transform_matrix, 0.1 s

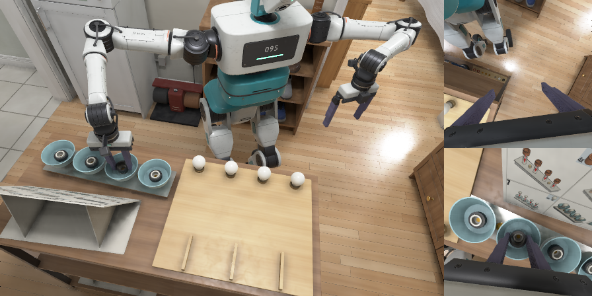R 259 -580 88, 0 -1 -100, -27 -96 1, 44. L 344 250 162, 0 0 -100, 0 100 0, 128. Base. Camera 893 -443 935, -57 22 -79, 32 95 3
right matrix: 0.963 -0.269 -0.002 0.259 -0.270 -0.963 -0.005 -0.580 0.000 0.006 -1.000 0.088; gripper: 0.044
left matrix: -1.000 -0.002 0.000 0.344 -0.002 1.000 -0.001 0.250 0.000 -0.001 -1.000 0.162; gripper: 0.128
base: 0.000 0.000 0.000

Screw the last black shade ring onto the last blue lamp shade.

right matrix: 0.963 -0.270 0.000 0.259 -0.270 -0.963 -0.001 -0.580 0.000 0.001 -1.000 0.088; gripper: 0.034
left matrix: -1.000 -0.001 0.000 0.344 -0.001 1.000 -0.001 0.250 0.000 -0.001 -1.000 0.162
